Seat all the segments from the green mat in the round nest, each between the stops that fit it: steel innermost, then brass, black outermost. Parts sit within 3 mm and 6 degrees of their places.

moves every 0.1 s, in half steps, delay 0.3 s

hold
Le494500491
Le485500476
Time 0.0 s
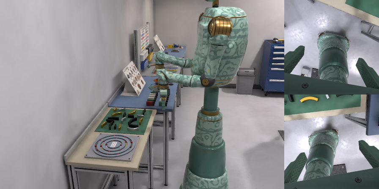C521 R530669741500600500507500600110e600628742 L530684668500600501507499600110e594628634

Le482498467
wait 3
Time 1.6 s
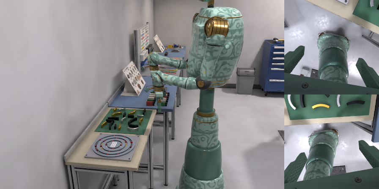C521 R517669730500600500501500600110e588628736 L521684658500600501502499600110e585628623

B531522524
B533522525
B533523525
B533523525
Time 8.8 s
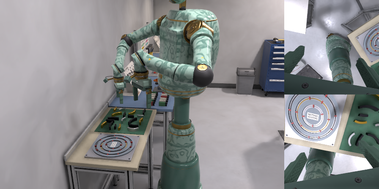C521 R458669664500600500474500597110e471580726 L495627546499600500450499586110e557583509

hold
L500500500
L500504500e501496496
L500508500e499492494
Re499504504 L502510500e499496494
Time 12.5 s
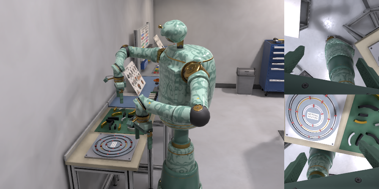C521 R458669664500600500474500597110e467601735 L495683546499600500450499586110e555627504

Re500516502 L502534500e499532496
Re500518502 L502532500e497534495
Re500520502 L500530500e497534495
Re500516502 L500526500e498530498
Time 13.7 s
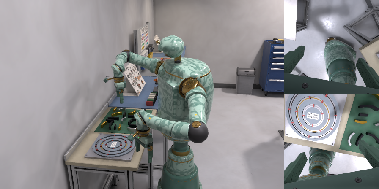C521 R458669664500600500474500597110e467610736 L495701546499600500450499586110e554644503

hold
hold
hold
E494493
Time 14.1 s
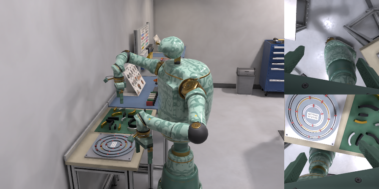C521 R458669664500600500474500597110e467610736 L495703546499600500450499586110e554645503

E477472
E454445
E440428
E445434
hold
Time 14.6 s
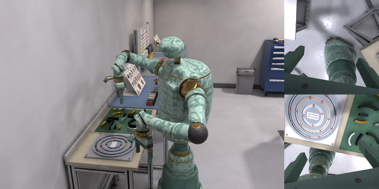C521 R458669664500600500474500597110e467610735 L495703546499600500450499586110e554645503

hold
hold
hold
hold
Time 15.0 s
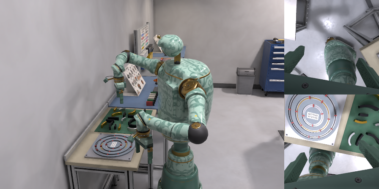C521 R458669664500600500474500597110e467610735 L495703546499600500450499586110e554645503

hold
hold
R500510520500500500460
R497522545500498500460
R495536571500498500460
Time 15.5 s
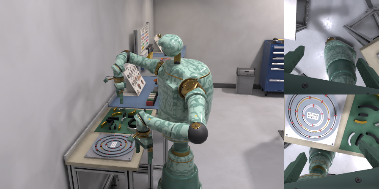C521 R458669664500600500474500597110e467610735 L495703546499600500450499586110e554645503

R493544590500498500460
R494548599500498500466
R494548599500498500500
R494550599500498500500
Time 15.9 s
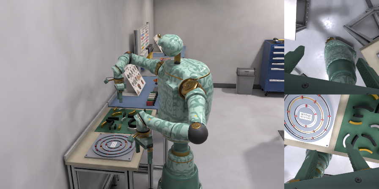C521 R457675674501600500473500596044e472615743 L495703546499600500450499586110e554645503

R494550599500496502500
R494550599
R494548599502498500500
R492548600502498500500
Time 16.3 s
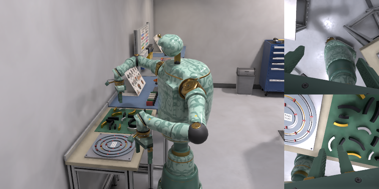C521 R455685695501600499471501596024e487623758 L495703546499600500450499586110e554645503

R492550598
R492550598500498502500
R492548600500496502500
R494548599
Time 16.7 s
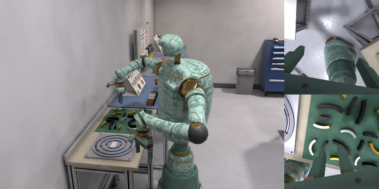C521 R454697719501600499469501595024e505628768 L495703546499600500450499586110e554645503

R494550597502498500500
R492548598502498500500
R492548598500496502500e514506500
R494548599e508508499
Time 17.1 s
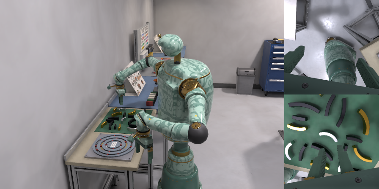C521 R453706737500600499467501595024e512629770 L495703546499600500450499586110e554645503

R492548600500498502500e496508497
R490548598
R492548596502498502500
R492542586502496502500
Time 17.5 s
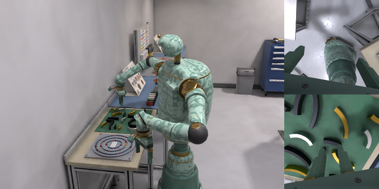C521 R451717758500600499465501594024e515630771 L495703546499600500450499586110e554645503

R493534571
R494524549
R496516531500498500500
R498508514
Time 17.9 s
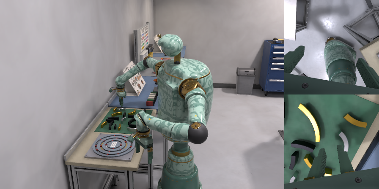C521 R450727777500600500463501593024e510631770 L495703546499600500450499586110e554645503

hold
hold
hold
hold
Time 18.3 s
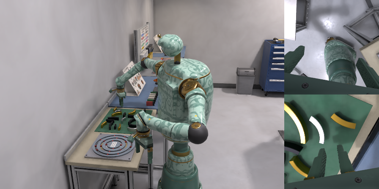C521 R449730783500600499462501593024e505632768 L495703546499600500450499586110e554645503

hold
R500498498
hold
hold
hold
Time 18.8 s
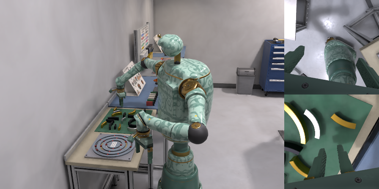C521 R449730783500600500462501593024e505632768 L495703546499600500450499586110e554645503

R472498469500494500500
R444498442500488502500
R440498439500486502500
R458498455500488500500
R479498476
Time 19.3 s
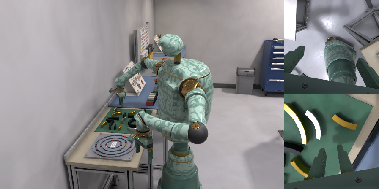C521 R447730781500600499461501592024e504632768 L495703546499600500450499586110e553645503

hold
hold
hold
R501522506500498500500
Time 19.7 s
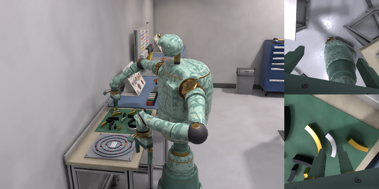C521 R438729771500600500454500589024e497633764 L495703546499600500450499586110e554645503

R501546510
R499552508
R499540504
R500524502
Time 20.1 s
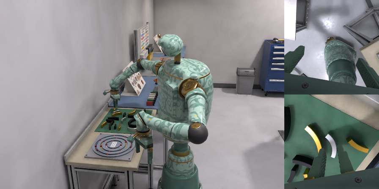C521 R438732772500600499453500588024e494635763 L495703546499600500450499586110e554645503

R502512500502500502475
hold
R500502500500500500500
hold
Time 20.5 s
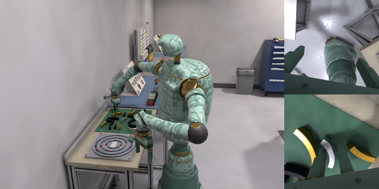C521 R437740773500600499453501588024e491637761 L495703546499600500450499586110e554645503

R500496500
R500474500
R500448498500498500500
R502442486500484500500
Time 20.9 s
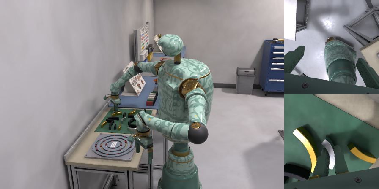C521 R438740772500600500453500588013e491638760 L495703546499600500450499586110e554645503

R506450469500468500500
R507468443500452500500
R509480422500440500500
R511492406500434500500
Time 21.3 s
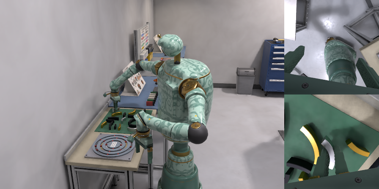C521 R438732771500600500449500586013e495634764 L495703546499600500450499586110e554645503

R512496400500434500500
R511498396500434498500
R511498396500434498500e472498487
R511498396500434500500e468496484
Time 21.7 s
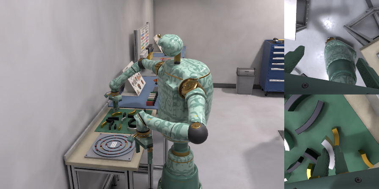C521 R439728757499600500419499559013e499632766 L495703546499600500450499586110e554645503

R511498396500434500500
R513500396500436500500
R513500396500436500500
R511498396498434500500
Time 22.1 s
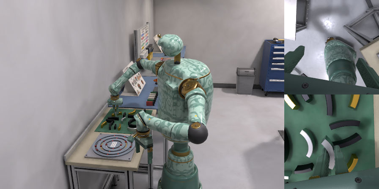C521 R442728735500600501401500514013e495632763 L495703546499600500450500586110e554645503

R512498398498434498500
R512498398500434500500
R511498396500434500500e443502449
R511498396500434500500e440502439
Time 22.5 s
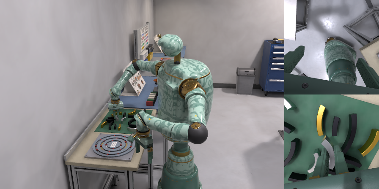C521 R444728713499600500406500467013e486633757 L495703546499600500450500586110e554645503

R512498398500436500500
R512498398500436500500
R512496398500434500500
R512498398500434500500
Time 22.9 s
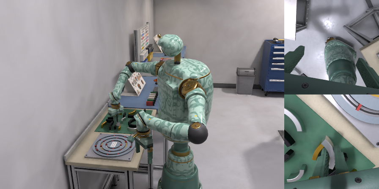C521 R447728691500600500432500426013e474634746 L495703546499600500450500586110e553645503

R511498396498436500500
R511498396498436500500
R512498398500434500500
R512498398500434500500
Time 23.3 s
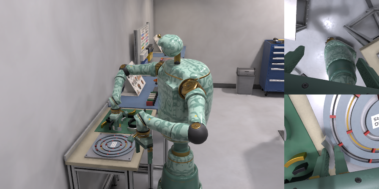C521 R449728670500600501474501403013e463636731 L495703546499600500450500586110e553645503

R512496400500434500500e480506408
R511496408498436500500
R509498424498438502500
R508508449498450502500
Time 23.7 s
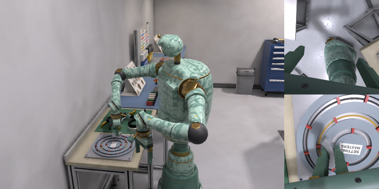C521 R452728645500600501528501404013e456640707 L495703546499600500450500586110e553645503

R504518469500464500500
R502524484500482500500
R501526496
R502516500
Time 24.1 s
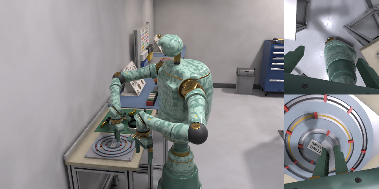C521 R453728632500600500561500421013e455642697 L495703546499600500450499586110e553645503

R500504502
hold
hold
hold
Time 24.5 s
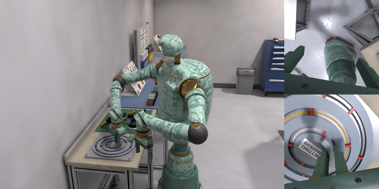C521 R454733630500600500567500426013e456645694 L495703546499600500450499586110e554645503

hold
R500498502
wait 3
R504506500500496498500
R508514497
R508516499
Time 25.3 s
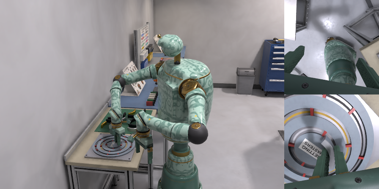C521 R453733630500600500567500426013e456645695 L495703546499600500450499586110e554645503

R504512500500498500500
R500512500
R500512500
hold
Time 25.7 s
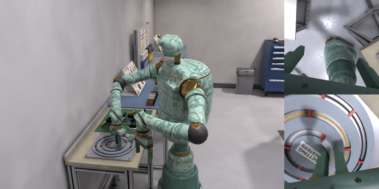C521 R454736630501600500569500427013e456647694 L495703546499600500450499586110e554645503

hold
hold
R500498500
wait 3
R500500500500500500512
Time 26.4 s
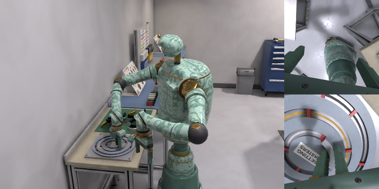C521 R454738630501600500569500428013e457649694 L495703546499600500450499586110e554645503

hold
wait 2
R502492502
R502474502
R503462506500502500500
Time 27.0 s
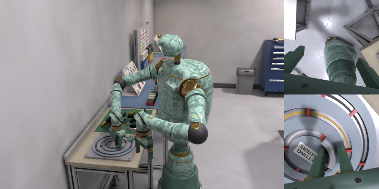C521 R454738629501600500569499428025e457649693 L495703546499600500450499586110e554645503

R506464519500508500500
R513474541500514500500
R521486570500520500500
R527494589500522500500
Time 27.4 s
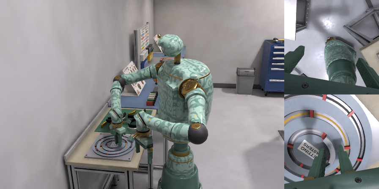C521 R455732630501600500568500427025e456646695 L495703546499600500450499586110e554645503

R531498603500522500500
R534500609500522500500
R534500611502524500500
R534500611502524498500
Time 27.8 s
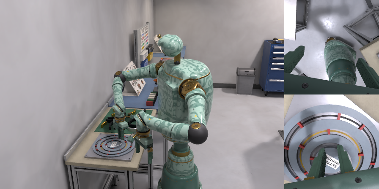C521 R460730648500600500556500417025e457641713 L495703546499600500450499586110e554645503

R534500611500524498500
R534502611500522500500
R536502612502522500500
R536500610502524500500
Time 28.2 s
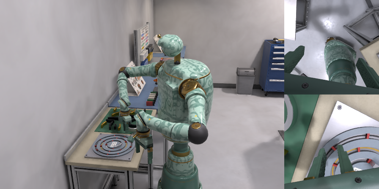C521 R466730669500600499542499409025e463640730 L495703546499600500450499586110e554645503

R534500611502524500500
R534500611500524500500
R534502611500522500500
R534502611502522500500
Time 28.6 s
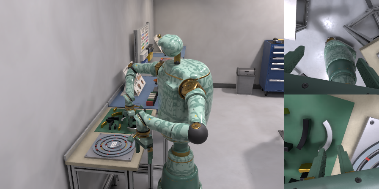C521 R473730692500600499526499403025e479638752 L495703546499600500450499586110e554645503

R532500611502524500500
R532498611502524500500
R534500611500522500500
R533500605500522500500
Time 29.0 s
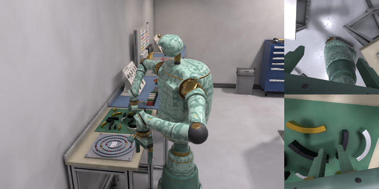C521 R480730715500600499510500400025e503633767 L495703546499600500450499586110e554645503

R530502593502524500500
R521502574502522500500
R514502551500516500500
R508500531500510500500e524500499
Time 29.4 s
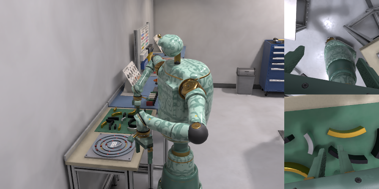C521 R487730738500600499493499400025e525627773 L495703546499600500450499586110e554645503

Re514502500
hold
hold
hold
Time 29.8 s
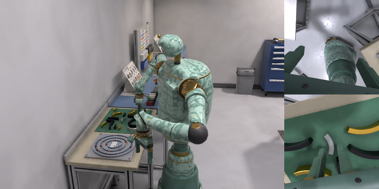C521 R489730747500600500482500402025e534624773 L495703546499600500450499586110e554646502

hold
R506520499
R508540499500498500500
R506546499e456508499
R502538500500498500500e453504498
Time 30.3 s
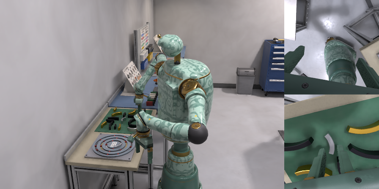C521 R489730747500600500482500402025e534624773 L495703546499600500450499586110e554645503

R502526500e461500497
R500514500500500500475
hold
hold
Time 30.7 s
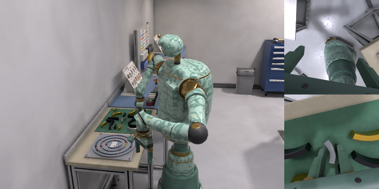C521 R490739747500600500484500401025e524626773 L495703546499600500450499586110e554646503

hold
R500494498
R500472498
R500448498500502500500
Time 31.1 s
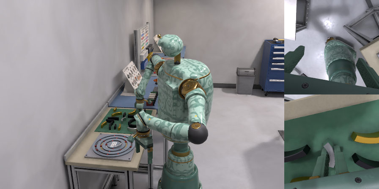C521 R490741747500600500483500401013e523626773 L495703546499600500450499586110e554646502

R497442488500512500500
R486450471500526500500
R471468447500540500500
R461482428500548500500
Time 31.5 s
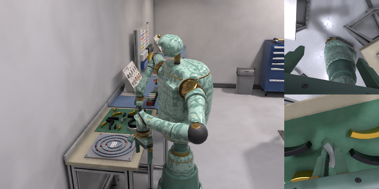C521 R490734747500600500482500402013e527624773 L495703546499600500450499586110e554646502

R453492415500550500500
R452496409500552500500
R450498405498552500500
R450498403498552500500
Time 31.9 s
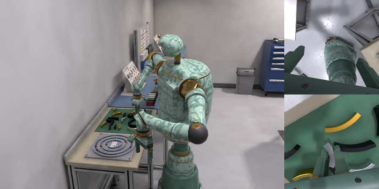C521 R484728735500600500454500411013e525624773 L495703546499600500450500586110e554646503

R450498405500552500500
R450498405500552500500e402530454
R452498405498554500500
R450498405498554500500
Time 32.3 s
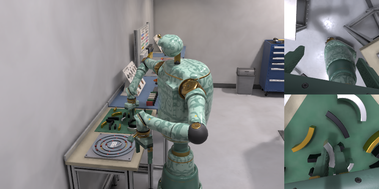C521 R473728715500600500425500434013e507632769 L495703546499600500450500586110e553646503

R452498405500552500500
R450498405500552500500
R450498405498552502500
R450498405498552502500
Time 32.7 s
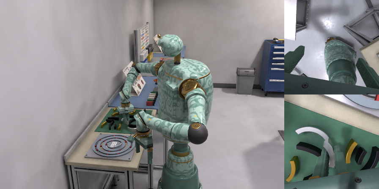C521 R463728695500600500406500467013e487638758 L495703546499600500450500586110e553645503

R452496407498552500500
R452496407500554500500
R450498407500554500500
R450498407498552500500
